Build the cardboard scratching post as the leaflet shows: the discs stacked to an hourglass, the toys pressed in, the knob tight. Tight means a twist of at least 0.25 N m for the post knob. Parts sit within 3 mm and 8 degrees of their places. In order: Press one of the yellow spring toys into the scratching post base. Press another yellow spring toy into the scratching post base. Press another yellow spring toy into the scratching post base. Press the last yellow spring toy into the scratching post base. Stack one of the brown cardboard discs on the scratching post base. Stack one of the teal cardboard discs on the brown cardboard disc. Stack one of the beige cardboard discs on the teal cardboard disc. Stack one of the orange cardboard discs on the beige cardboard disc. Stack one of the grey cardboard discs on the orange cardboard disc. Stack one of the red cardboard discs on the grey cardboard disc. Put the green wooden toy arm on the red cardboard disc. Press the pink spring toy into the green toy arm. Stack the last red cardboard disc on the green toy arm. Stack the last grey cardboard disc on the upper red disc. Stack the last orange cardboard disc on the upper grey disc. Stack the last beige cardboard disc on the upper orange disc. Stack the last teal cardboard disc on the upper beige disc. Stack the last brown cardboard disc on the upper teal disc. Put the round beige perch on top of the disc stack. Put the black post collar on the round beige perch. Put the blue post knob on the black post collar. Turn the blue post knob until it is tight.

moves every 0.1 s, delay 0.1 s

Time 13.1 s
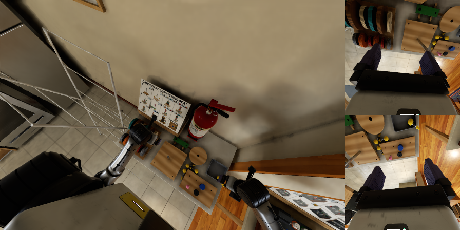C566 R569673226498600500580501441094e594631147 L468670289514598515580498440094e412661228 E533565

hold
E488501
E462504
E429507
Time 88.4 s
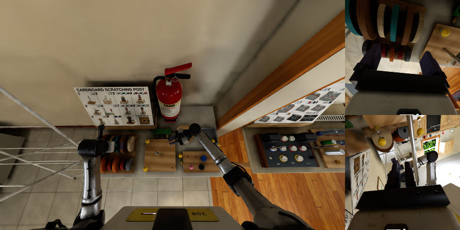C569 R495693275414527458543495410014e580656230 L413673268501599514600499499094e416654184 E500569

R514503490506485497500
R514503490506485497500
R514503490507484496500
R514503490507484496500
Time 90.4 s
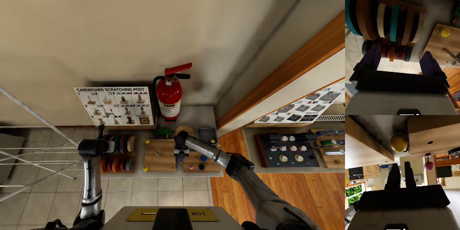C569 R515716247503571430600500504014e580652242 L413672268501599514600499499094e416654184 E500569

hold
hold
hold
R500501500
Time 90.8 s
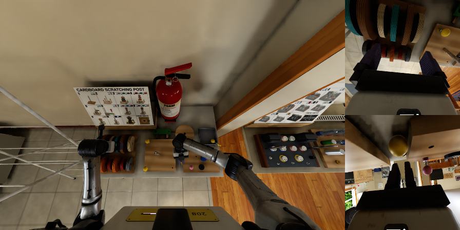C569 R515717246507572432600498509014e579652242 L413672268501599514600499499094e416654184 E500569

R499503500
R499504500
R498504499500499501500
R498504499
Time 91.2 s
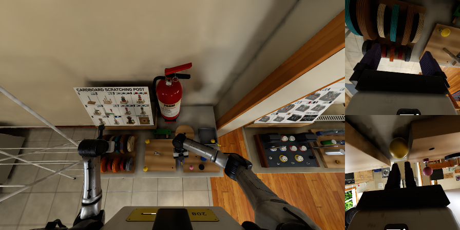C569 R515719246507572431600499509014e578652242 L413672268501599514600499499094e416654184 E500569

R499504500
R499505500501500500500
R499504500
R499504499
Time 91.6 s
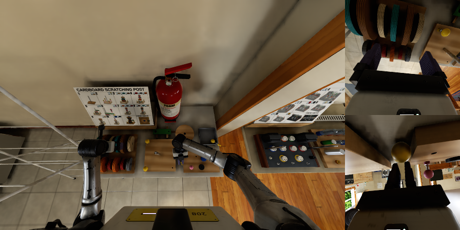C569 R515720246507573432600499510014e577652242 L413672268501599514600499499094e416654184 E500569

hold
R500502500
hold
hold
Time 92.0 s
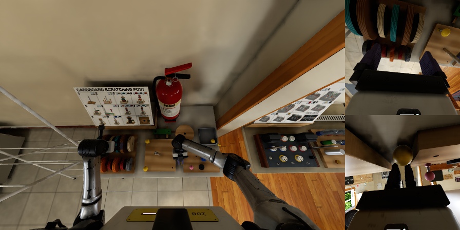C569 R514721246507573432600499510014e577652242 L413673268501599514600499499094e416654184 E500569

R500501500
hold
R500501500
hold
R500502500
hold
R500500500
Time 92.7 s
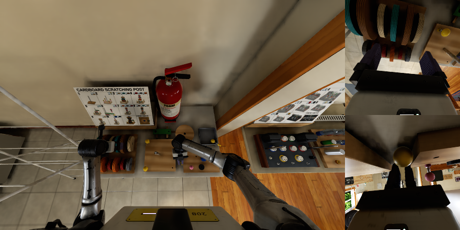C569 R514722246507573432600499510014e577652242 L413673268501599514600499499094e416654184 E500569

hold
hold
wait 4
R499501500499500500500
R498501500
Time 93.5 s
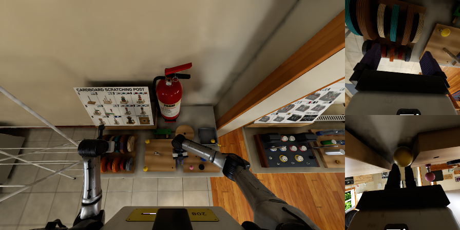C569 R514722246507573432600499510014e576652242 L413672268501599514600499499094e416654184 E500569

R497501500
R497501500
R497501500
R497501500
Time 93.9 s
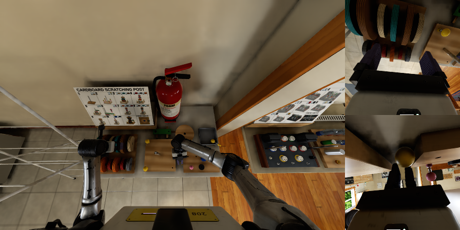C569 R513722246508572431600499510014e575653242 L413673268501599514600499499094e416654184 E500569

R497501500
R497501501
R497501501
R497501501
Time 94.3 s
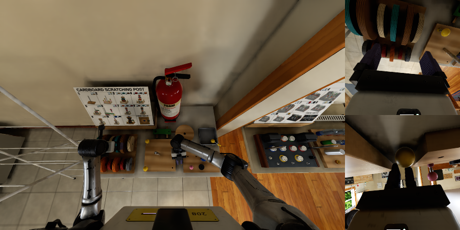C569 R512722246508572431600499510014e574653243 L413673268502599514600499499094e416654184 E500569

hold
hold
hold
hold
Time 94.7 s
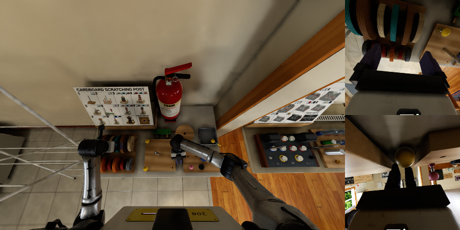C569 R512722246508572431600499510014e574653243 L413673268501599514600499499094e416654184 E500569

R499499501
R500497501
R502498501
R505499501501500501500
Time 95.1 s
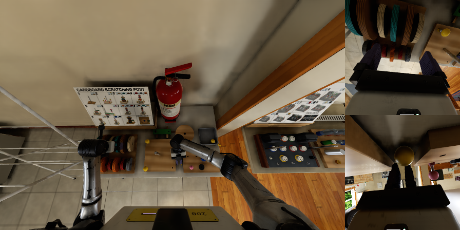C569 R512721246508572431600499510014e575653242 L413672268501599514600499499094e416654184 E500569

R505500500
R505500500
R503500500500501500500
hold
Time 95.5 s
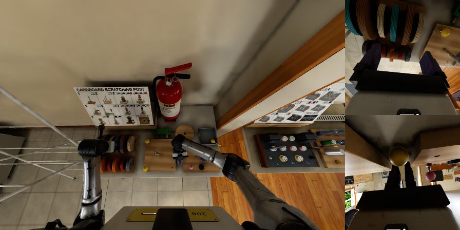C569 R514721246506573432600500509014e577652242 L413672268501599514600499499094e416654184 E500569

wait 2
R501500500
R502500500
R503500500
R503500501
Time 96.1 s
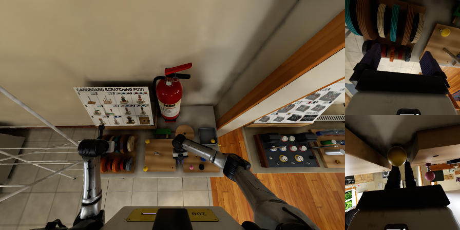C569 R515721246506573432600500509014e578652242 L413672268501599514600499499094e416654184 E500569

R502501501499501500500
R501502501
R500502500
R500502499
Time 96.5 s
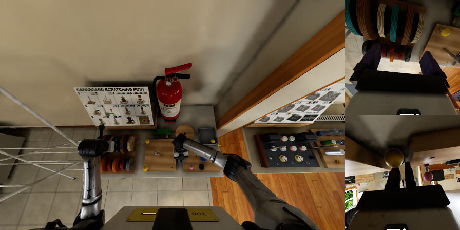C569 R515721246506572431600500508014e578652242 L413672268501599514600499499094e416654184 E500569

R500503499
R500503500
R500503500
R501503500
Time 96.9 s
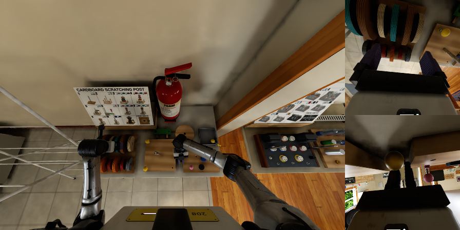C569 R515723246506572431600500508014e577652242 L413672268501599514600499499094e416654184 E500569

hold
R501503500
R501503500
R501503500
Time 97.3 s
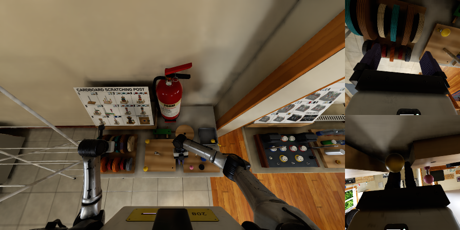C569 R515723246506572431600500508014e577653242 L413672268501599514600499499094e416654184 E500569

R501499500
hold
hold
hold
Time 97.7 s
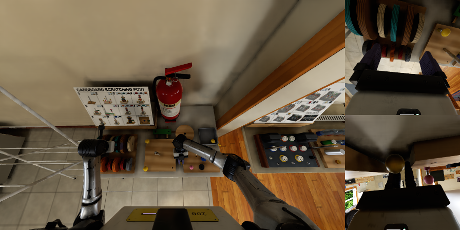C569 R515723246506573431600500508014e577653242 L413672268501599514600499499094e416654184 E500569

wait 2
R500500500
R499500500
R498500500
R498501500
hold
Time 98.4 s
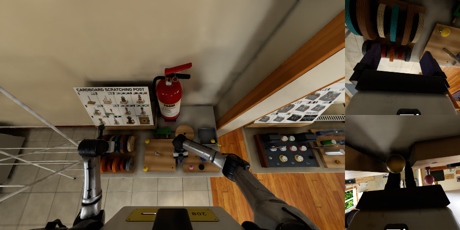C569 R515724246506572431600500508014e576653242 L413672268501599514600499499094e416654184 E500569

R500501500
R500501500
R500502500
hold
R500500500
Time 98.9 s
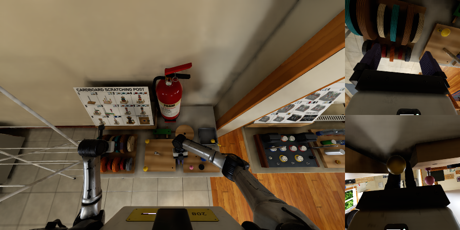C569 R515724246506572431600500508014e576653242 L413672268501599514600499499094e416654184 E500569

hold
hold
hold
hold
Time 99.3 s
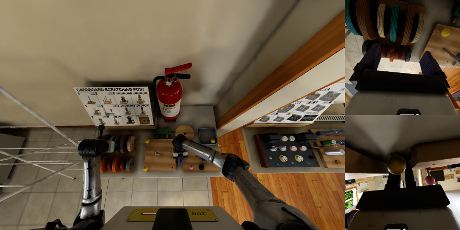C569 R515724246506572431600500508014e576653242 L413672268501599514600499499094e416654184 E500569

hold
R500500500500500500486
hold
hold
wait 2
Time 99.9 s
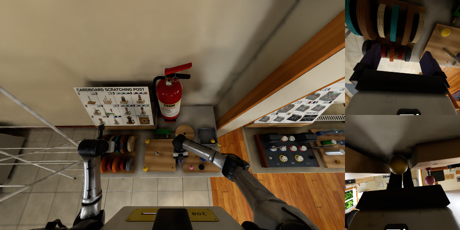C569 R515724246506573431600500508007e576653242 L413672268501599514600499499094e416654184 E500569

hold
R500492500
R500484500
R501481501
R501480500
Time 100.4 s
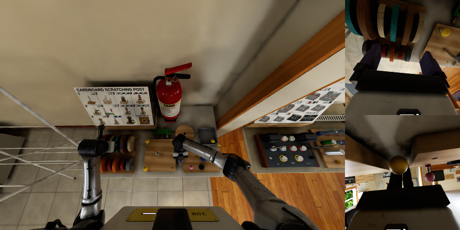C569 R515720246506573432600500508007e579652242 L413672268501599514600499499094e416654184 E500569

R499480499
R499482500501499500500
R498487505506500501500
R497491510511500502500
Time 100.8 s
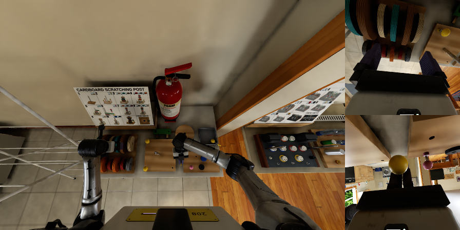C569 R514712247506574433600500509007e582651242 L413672268502599514600499499094e416654184 E500569

R497494511513500502500
R497496511513500502500
R497496511514500503500
R497495512514499503500
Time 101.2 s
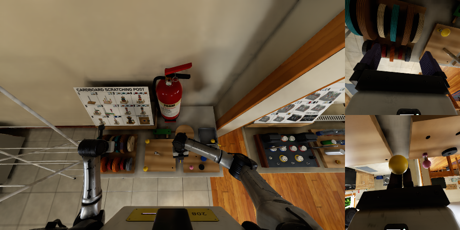C569 R513709252503585448600501508007e585650243 L413673268502599514600499499094e416654184 E500569

R497494511514499502500
R496494511514500503500
R496494510514500503500
R496494510514500503500
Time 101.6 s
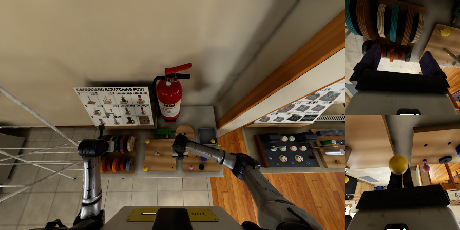C569 R511707257499595467599504510007e588649243 L413672268501599514600499499094e416654184 E500569

R497494511514500502500
R497494512514500502500
R497494512514500503500
R497493511514500503500
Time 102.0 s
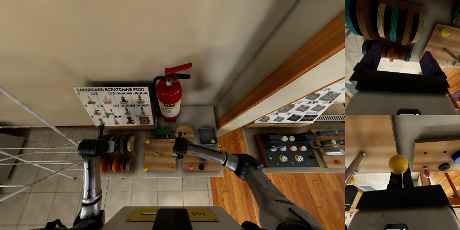C569 R510704263496599488599506511007e590649243 L413672268501599514600499499094e416654184 E500569

R497493511514500503500
R497494511514499503500e504497502
R495499511514499502500
R493505511514500503500
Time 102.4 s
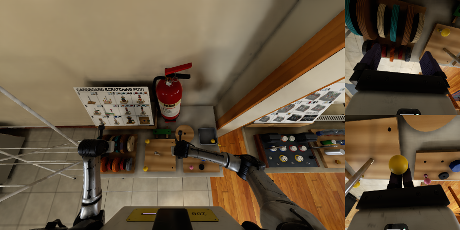C569 R508701268491599509599508513007e592648243 L413672268501599514600499499094e416654184 E500569

R491508510515500503500
R492509510515500503500
R493508510515500503500
R493507511515500503500
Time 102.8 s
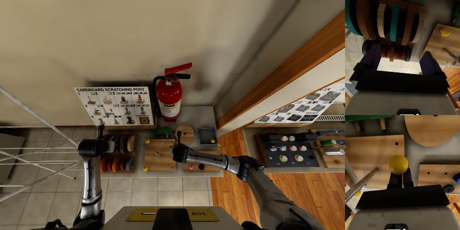C569 R505704273487595530599509515007e590650240 L413673268501599514600499499094e416654184 E500569

R492507510515500503500
R492507510515500503500e495504496
R492507510515500503500
R494506511514500502500
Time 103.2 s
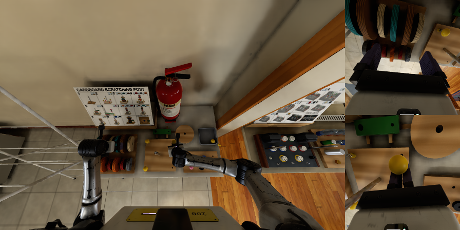C569 R501706277483585550598510517007e588651237 L413673268501599514600499499094e416654184 E500569

R496507507509500501500
R498508504
R499509503
R499508503
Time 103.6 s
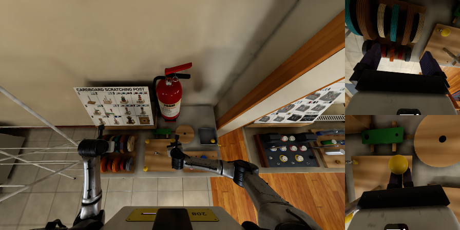C569 R500710281482579559598510518007e586652236 L413672268501599514600499499094e416654184 E500569

hold
hold
hold
R501501501
hold
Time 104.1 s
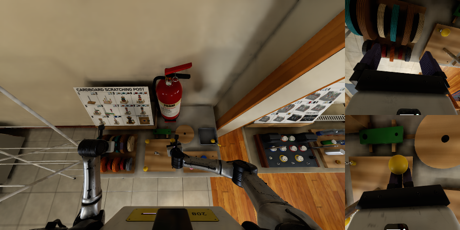C569 R499711281482579558598510518007e585653236 L413672268501599514600499499094e416654184 E500569

R500500500500499500500
R500501500
R500502500501498499500
R500502500501497498500
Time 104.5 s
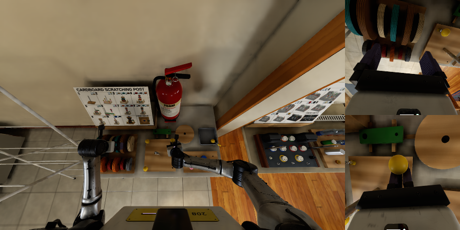C569 R499711281481579558598509519007e586652236 L413672268501599514600499499094e416654184 E500569

R500502500500497498500
R501503500500498498500
R501503500501498498500
R500503500501497498500
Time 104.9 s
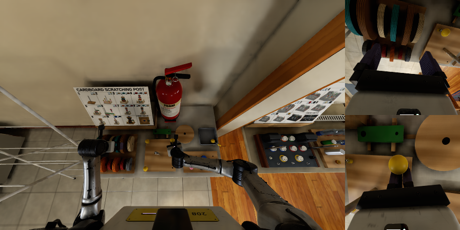C569 R500713281481579558597506523007e586652237 L413672268501599514600499499094e416654184 E500569

R500503500501497498500
R500503500501497498500
R501503500500498498500
R501502500500499499500
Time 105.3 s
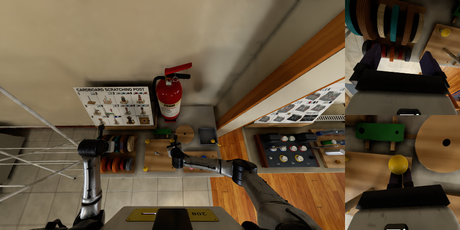C569 R500714281481579559596503527007e585652237 L413672268501599514600499499094e416654184 E500569

R500500500
hold
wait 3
R500501500
hold
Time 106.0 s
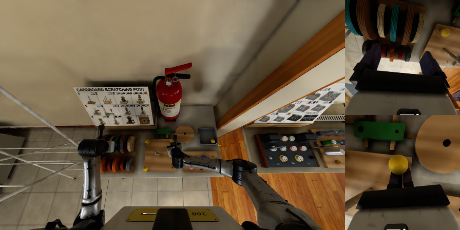C569 R500714281481579559596502528007e585652237 L413672268501599514600499499094e416654184 E500569

R500501500
R500501500
R500501500
R500501500
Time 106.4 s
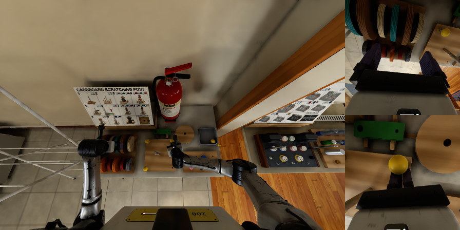C569 R500715281481579559596502528007e585652237 L413672268501599514600499499094e416654184 E500569

R500501500
R500501500
R500501500
R500502500
R500502501
R500500500
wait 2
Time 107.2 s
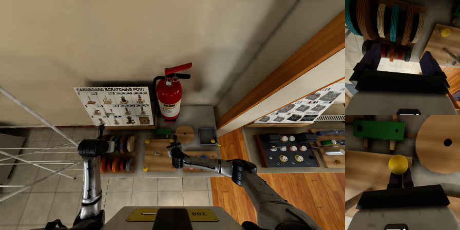C569 R500715281481579559596503528007e585652237 L413672268501599514600499499094e416654184 E500569

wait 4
R500500501
hold
hold
R499500501
R499501501
hold
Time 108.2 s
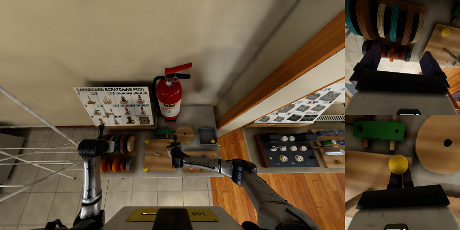C569 R499715281481579559596502528007e585652237 L413672268501599514600499499094e416654184 E500569

R500501500
hold
R500501500
R500502499
R500502499
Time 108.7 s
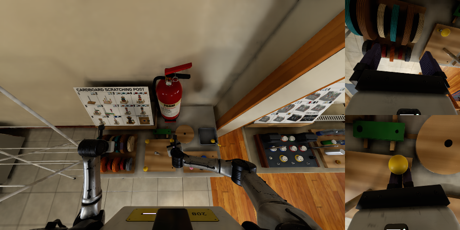C569 R499715282481579559596502528007e585652237 L413672268501599514600499499094e416654184 E500569

hold
R500501499
R500502499
R500502499
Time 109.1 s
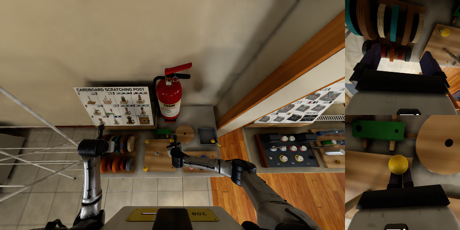C569 R499716281481579559596502527007e584653237 L413672268501599514600499499094e416654184 E500569

R500502499
R500502499
R500502499
R500502499
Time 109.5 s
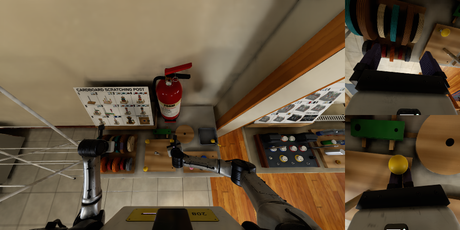C569 R499717281481579559596502528007e584653237 L413672268501599514600499499094e416654184 E500569

R500502499
hold
hold
R500501499500500500536
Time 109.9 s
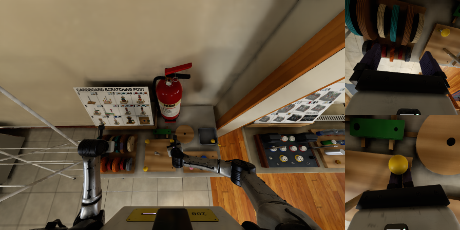C569 R499718281481578559596502527007e584653237 L413672268501599514600499499094e416654184 E500569

hold
R500500499
hold
hold
hold
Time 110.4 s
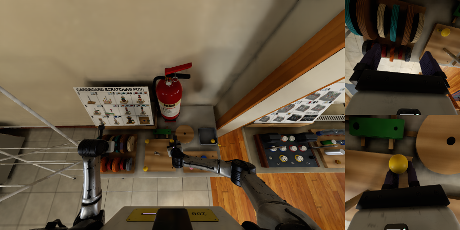C569 R500718281481579559596502528032e584653236 L413672268502599514600499499094e416654184 E500569

hold
hold
hold
R500497501
R500493502
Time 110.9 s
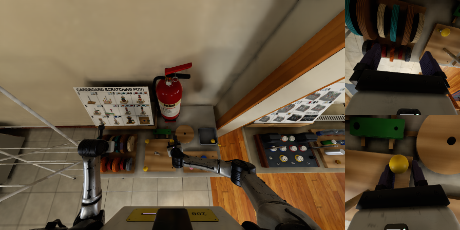C569 R499717281481579559596502528043e584653237 L413672268501599514600499499094e416654184 E500569

R500491505495500498500
R499490507488500496500
R497489509484500495500
R497489508483500495500e493492525
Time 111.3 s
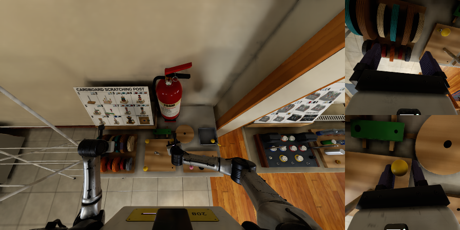C569 R499714283484585550596502527043e583651242 L413672268501599514600499499094e416654184 E500569

R498492505487500496500
hold
hold
hold
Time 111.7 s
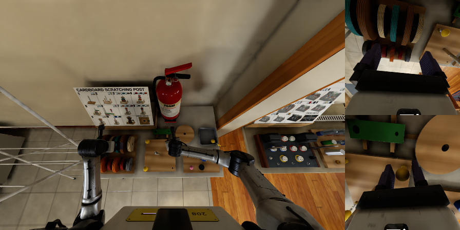C568 R499711285488592537596501527043e582649247 L413672268501599514600499499094e416654184 E500569

R500500501500500500460
R500500501500500500460
R500500500500500500460
hold
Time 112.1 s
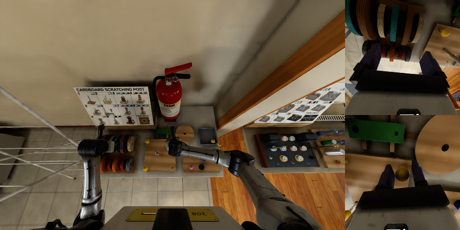C569 R499711285488592537596501527038e582649247 L413672268501599514600499499094e416654184 E500569

R500500500500500500467
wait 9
R500501500
hold
hold
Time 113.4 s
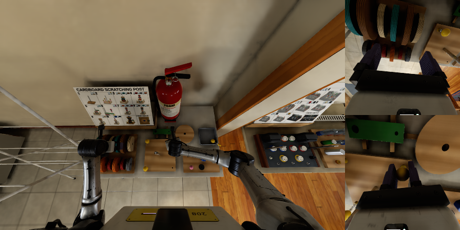C569 R499711285488592537596501527028e582649247 L413672268501599514600499499094e416654184 E500569

R500502500
hold
R500502499
R500502500
R500503500
hold
R500504500
R500500500
hold
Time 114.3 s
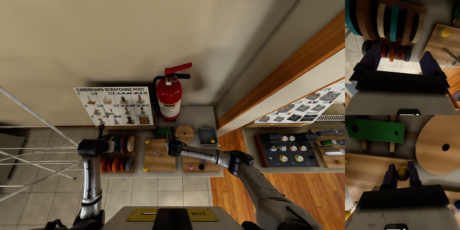C569 R498712285489592537596501527028e582649247 L413672268501599514600499499094e416654184 E500569

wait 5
R499499499
hold
hold
hold
hold
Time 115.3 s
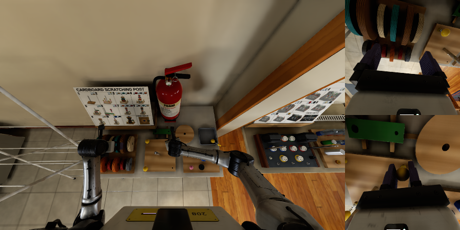C569 R498712285489592537596501527028e581649247 L413672268501599514600499499094e416654184 E500569

hold
hold
R500499500
hold
hold
hold
hold
hold
hold
hold
R500498500
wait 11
R500497500
hold
R500498500
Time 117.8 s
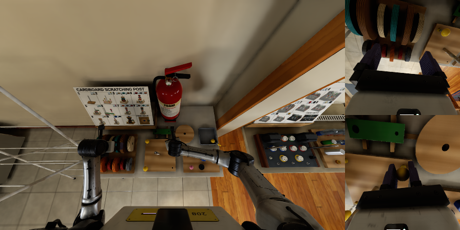C569 R498711285488592537596501527028e582649247 L413672268502599514600499499094e416654184 E500569

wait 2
R500500500
R500498499
R500496499
R500495500
